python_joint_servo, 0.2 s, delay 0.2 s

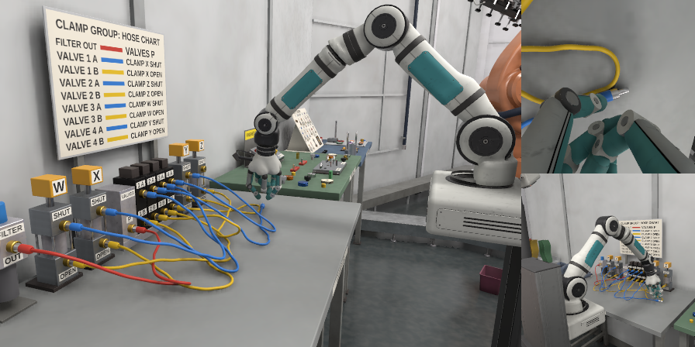R joints 1 37 96 -17 41 149, 661 -61 49, 13 -20 -97, -75 -66 3, 24, tips 0 -16 146, -20 6 93, 17 23 146, -10 13 146, 13 4 124. Torso joints 670. Base. Camera 160 1069 393, 40 -89 -22, -91 -41 1
arm.servo_j([0.020, 0.638, 1.673, -0.304, 0.713, 2.609])
arm.gripper.move(0.024)
arm.move_thumb(0.000, -0.016, 0.146)
arm.move_index(-0.020, 0.006, 0.093)
arm.move_middle(0.017, 0.023, 0.146)
arm.move_ring(-0.010, 0.013, 0.146)
arm.move_little(0.013, 0.004, 0.124)
torso.move(0.670)
base.move(0.000, 0.000, 0.000)

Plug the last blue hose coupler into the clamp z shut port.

arm.servo_j([0.026, 0.654, 1.665, -0.307, 0.705, 2.611])
arm.move_ring(-0.010, 0.013, 0.147)
arm.move_little(0.013, 0.005, 0.122)
